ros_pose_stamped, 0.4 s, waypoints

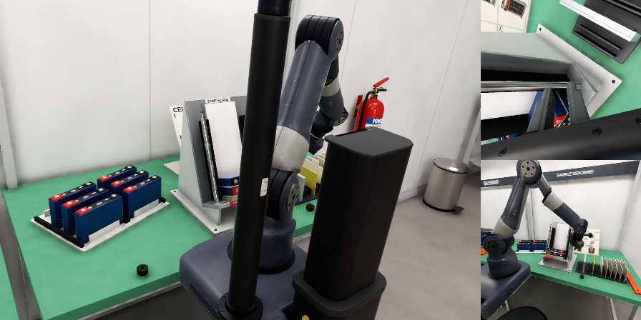R 358 -353 206, 57 19 -80, -57 -61 -55, 19. Base. Camera -506 548 704, 71 -58 -40, -60 -80 8
pose: {position: {x: 0.3583, y: -0.3534, z: 0.2065}, orientation: {x: -0.867, y: 0.386, z: -0.232, w: 0.214}}
gripper: {position: 0.0191}
base: {forward: 0.0000, left: 0.0000, turn_left: 0.000}

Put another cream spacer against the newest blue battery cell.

pose: {position: {x: 0.3892, y: -0.4762, z: 0.1892}, orientation: {x: -0.960, y: 0.212, z: -0.137, w: 0.118}}
gripper: {position: 0.0189}
